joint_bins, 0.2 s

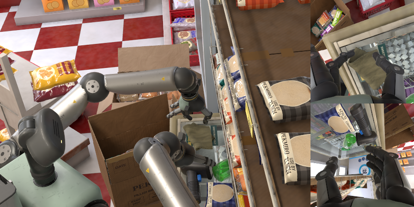R joints -12 115 68 141 -73 27 61, 413 -217 1007, 57 23 -79, -38 92 0, 72, tips 0 -72 145, 23 17 147, 0 18 147, -23 17 147. L joints 120 -12 -126 48 -76 33 -104, 694 5 864, 26 11 -96, 33 -94 -2, 43, tips 0 35 145, 23 -105 127, 0 -26 147, -23 -103 129. Torso joints 479. Camera -379 -1018 2109, 52 60 -61, 69 -71 -11

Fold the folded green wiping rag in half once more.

128 128 128 128 128 128 128 146 128 128 128 128 128 128 128 128 128 128 128 128 129 130 130 133 130 127 125 95 128 128 128 128 128 128 128 126 128 128 128 128 128
